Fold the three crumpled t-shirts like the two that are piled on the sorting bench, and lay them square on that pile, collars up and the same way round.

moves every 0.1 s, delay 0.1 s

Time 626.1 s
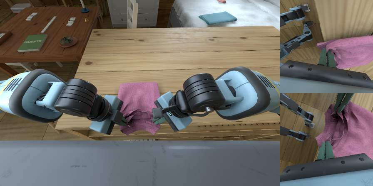C558 R516605282463593498446479581002e613566282 L486606281538593501531486594004e388564283 E500558

R500500504e500496501 L500500504 B496499501
R500499505 L500500506 B494499501
R500500507 L500500507 B493499502
R500500509 L500500510500501500500 B491499502
R500500511 L500500511 B489498503
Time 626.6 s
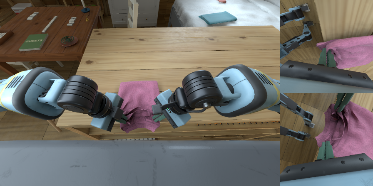C558 R516605285463593498446480581002e613565282 L486606284538593501532486594004e388563283 E500558

R500500512501501500500 L500500513 B487498503
R500500513 L500500513 B486498503
R500499514 L500500515500501501500 B485498503
R500500515 L500500516 B484498503
R500500515500501500500 L500500516500501500500 B484498503
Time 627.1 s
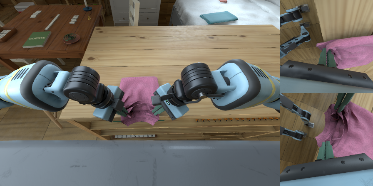C558 R516605293463593499446479582002e612564283 L486606292537593500533487594004e389562284 E500558

R500500514 L500500515 B485498503
R500500515500501500500 L500500516 B485498504
R500500515 L500500515500501500500 B485498504
R501500514500501500500 L500500514 B485498503
R501500512 L500500513 B487498502
